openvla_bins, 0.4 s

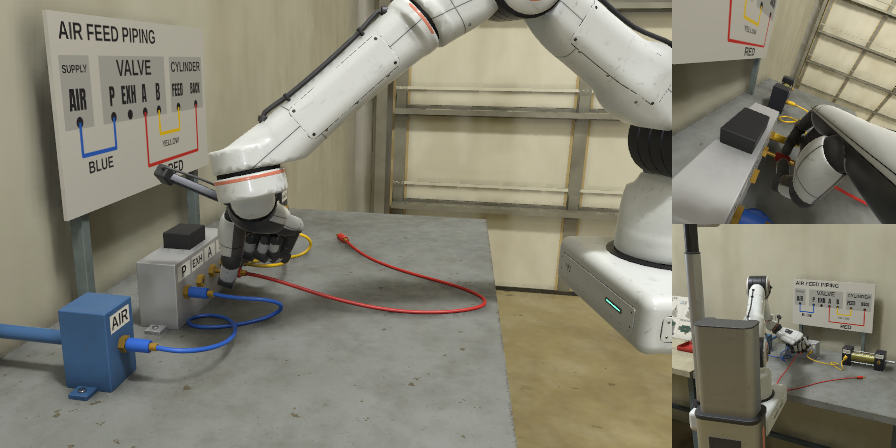R -162 85 1001, -26 83 48, 24 -43 87, 0, tips 25 52 154, 27 81 155, 9 64 89, -14 61 79, -31 60 72. Camera 1232, 1 -97 -26

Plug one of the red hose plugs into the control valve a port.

127 128 128 128 128 128 0 128 128 128 128 128 128 128 128 128 128 128 128 128 128 128
